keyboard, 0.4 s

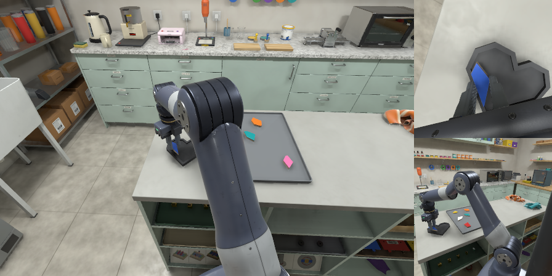R -130 545 569, 0 100 0, 75 0 66, 24. Base. Head -20 42. Camera 590, 0 67 74, 100 0 0

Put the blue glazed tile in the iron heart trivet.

> d2 f8 s1 x11
